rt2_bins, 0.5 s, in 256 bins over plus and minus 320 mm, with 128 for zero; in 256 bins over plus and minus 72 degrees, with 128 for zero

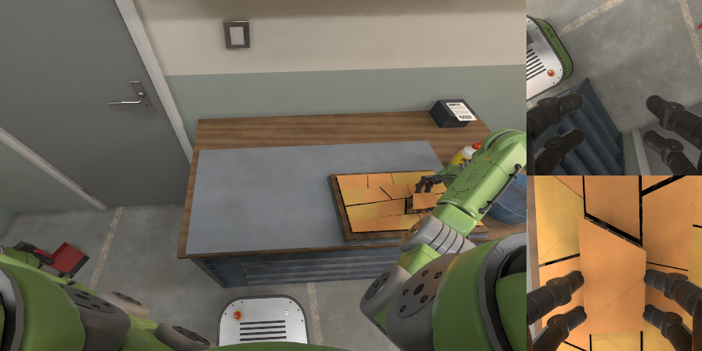R 410 -554 86, -1 12 -99, 100 8 0, 50, tips 18 -33 146, 18 33 146, -18 34 146, -18 -34 146. L 228 525 119, 0 0 -100, 48 87 0, 56, tips 18 36 147, 18 -36 146, -18 -36 147, -18 37 147. Base. Head -3 56. Camera 103 -3 724, 56 -3 -83, -5 -100 0

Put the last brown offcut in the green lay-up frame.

0 128 130 124 118 127 128 183 128 128 128 128 128 128 128 128 128 128 128 128 128 128 128 128 128 128 142 128 128 128 128 128 128 128 128 128 128 128 128 128 128 128 128 128
